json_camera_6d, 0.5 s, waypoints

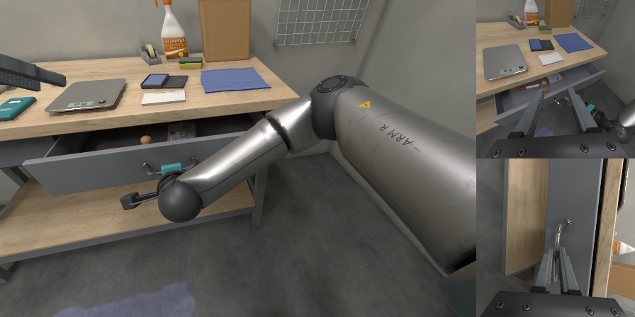R -182 36 516, -40 -13 91, -10 -98 -19, 11. L -298 -117 295, 29 -5 96, 96 -2 -29, 47. Camera 417, 0 -75 -66
{"right": {"position": [-0.182, 0.036, 0.516], "rotation": [-0.909, 0.168, -0.381, -0.102, -0.977, -0.188], "gripper": 0.011}, "left": {"position": [-0.298, -0.117, 0.295], "rotation": [-0.029, -0.999, -0.040, 0.958, -0.017, -0.286], "gripper": 0.047}}

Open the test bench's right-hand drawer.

{"right": {"position": [-0.162, 0.095, 0.448], "rotation": [-0.904, 0.184, -0.386, -0.123, -0.976, -0.178], "gripper": 0.000}, "left": {"position": [-0.228, -0.125, 0.395], "rotation": [-0.137, -0.979, 0.152, 0.989, -0.144, -0.035], "gripper": 0.047}}
